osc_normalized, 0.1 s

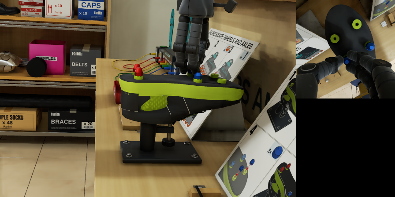R 698 -108 210, 0 1 -100, -58 -81 -1, 4, tips 0 -15 177, 15 12 178, -15 11 177. Base. Camera 473 -968 359, 14 96 -26, 99 -13 7

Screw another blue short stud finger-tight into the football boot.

[0.002, -0.007, -0.006, -0.001, 0.011, -0.300, 1.00, 0.000, 0.000, 0.000, 0.000, 0.000, 0.000, 0.000, 0.000, 0.000, 0.000, 0.000, 0.000]
